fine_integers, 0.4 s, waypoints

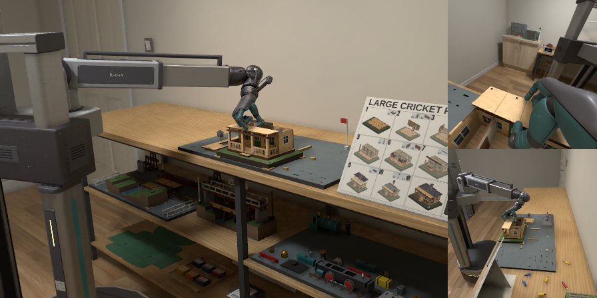R 355 -591 124, -21 -44 -87, -92 39 3, 24, tips 16 18 107, 16 81 107, 7 32 72, -8 29 65, -17 31 58. Base. Camera -1271 -1240 550, 87 41 -27, 41 -91 -5
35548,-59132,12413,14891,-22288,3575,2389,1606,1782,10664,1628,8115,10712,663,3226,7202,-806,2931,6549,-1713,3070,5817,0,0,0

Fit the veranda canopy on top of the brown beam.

35564,-59065,11699,14882,-22270,3585,884,1572,2007,10554,1689,7476,10600,665,3218,7202,-784,2896,6351,-1611,3072,5940,-3,15,0
